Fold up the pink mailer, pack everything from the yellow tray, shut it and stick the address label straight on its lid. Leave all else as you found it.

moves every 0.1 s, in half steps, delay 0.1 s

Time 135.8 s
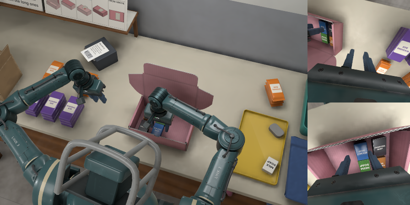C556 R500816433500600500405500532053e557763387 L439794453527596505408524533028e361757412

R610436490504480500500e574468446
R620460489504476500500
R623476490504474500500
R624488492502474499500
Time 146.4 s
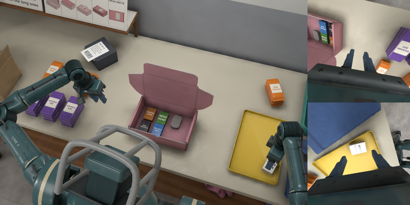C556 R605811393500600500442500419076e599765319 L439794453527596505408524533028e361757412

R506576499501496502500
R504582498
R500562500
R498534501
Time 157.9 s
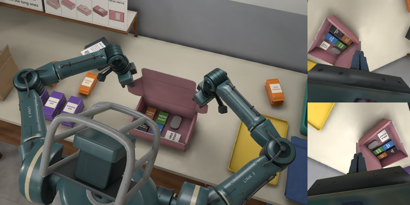C556 R540783439493597524419509442002e584738364 L471783464520597515471491595002e391733429

R476514482510564507500 L509512467504436489500
R476516485512566508500 L512512468503436488500
R474516486515564509500 L515514469505438487500
R474516486515564509500 L516514468506438484500
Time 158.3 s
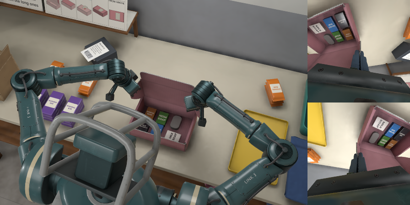C556 R535785435503594535401509486002e586738362 L473785457518594530430491571002e389733428

R475516487516562510500 L517514470505438482500
R476516491517562512500 L519514474506440480500e530504508
R475516494520560515500 L520516476506442480500e533506509
R474520492524554513500 L515518476512446477500e530518508
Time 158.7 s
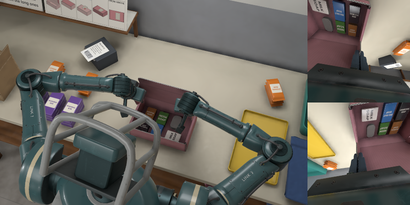C556 R529787433515588545405501531002e583740365 L476787451515589544406500533002e392734429

R478532481538534502500 L502534471529466478500
R482546471550512490500 L491548465547488478500
R484554465558502482500e494556496 L486558465555498481500
R487554471557500481500e484560503 L486558469555500481500
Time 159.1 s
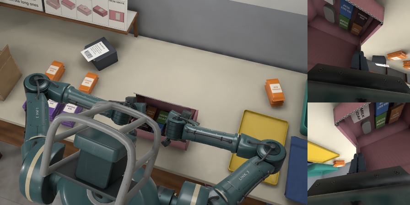C556 R525794428527569567413488547002e581747367 L476794445520570569402512516002e395741430

R490548478550500484500e478560505 L492554477549500482500
R493540484538500487500e480552505 L494542483538498487500
R494522492522500495500 L498526490521498493500
hold
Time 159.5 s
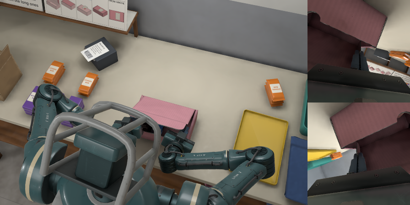C556 R524804424533540585411483543002e578760368 L475804440526540588404517521002e400755429

hold
hold
R499500498497496497514
R499500494498494495511
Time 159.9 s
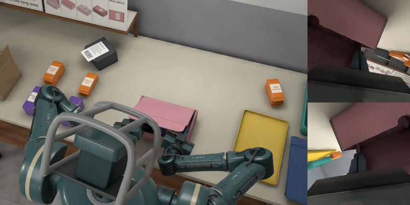C556 R524804424534539586411483543002e577761368 L475804440526539588404517521002e400756429

R495492478498496495500
R487486462496498502500
R495488456492492517500e531486471
R514496458486486533500e565464431
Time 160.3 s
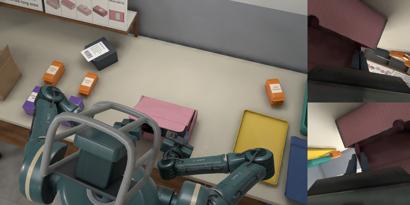C556 R522802418530541586410484540013e577761367 L475804440526539588404518521002e401756429

R533506472481480546503
R541512484479476551500
R543514489478476554500
R540510491477476555500
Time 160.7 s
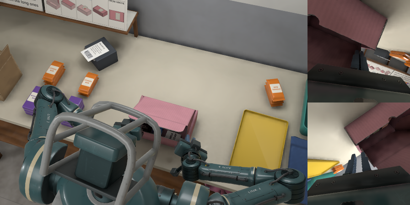C556 R528803412502557582414459530016e593751345 L475804440526539588404518521002e400756429

R534504493480476553500
R523496496485480544500
R510494498489484534505
R502492499489486529500
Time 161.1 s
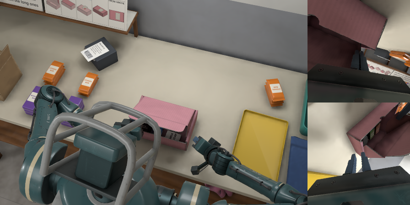C556 R534804411469563571428435525016e599742321 L475804440526539588404517521002e401756429

R501494497489488529500e500450509 Le498500501
R503492501492492521497e499458512
Re500492500
Re501516493
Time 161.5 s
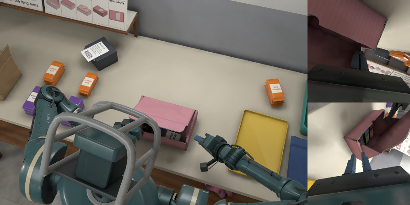C556 R535802411453560565438425524018e599734321 L475804440526539588404517521002e401757429

Re503522488
Re500526485 Le500500500
Re500526485
Re500522485
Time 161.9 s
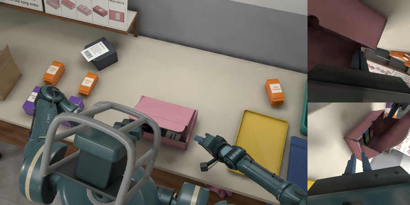C556 R535802411453560565438425525018e599738319 L475804440526539588404517521002e400757429

Re499522487
Re499522487
Re498522490
Re499522487
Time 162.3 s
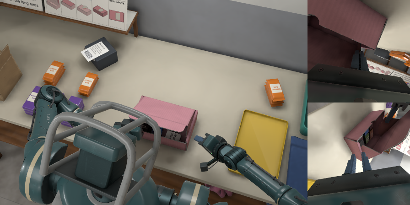C556 R535802411453560564438426525018e599743316 L475804440526539588404517521002e400756429

Re498520490
Re498520490
Re498520490
Re496522491
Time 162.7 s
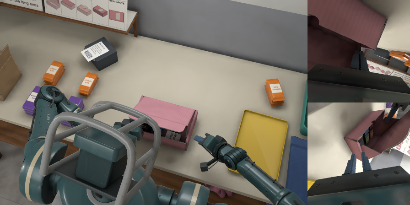C556 R535802411453560565438426525018e599748314 L475804440526539588404517521002e400757429

Re496522491
Re496522491
Re496522491
Re495524489
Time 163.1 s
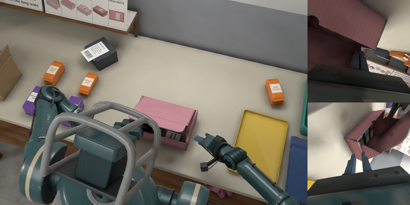C556 R535802411453560565438425525018e598752312 L475804440526539588404517521002e400757429

Re493526490
Re491528491
Re491530489
R500500500497496508503e490530492
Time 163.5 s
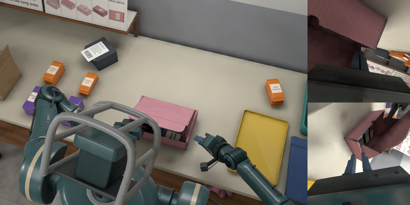C556 R535802411453560564438426525018e596758310 L475804440526539588404517521002e400756429

R496492500491490524500e490528498
R492484501486484537500e489534505
R487480500481480546504e487540515
R484474499479476556500e482550524
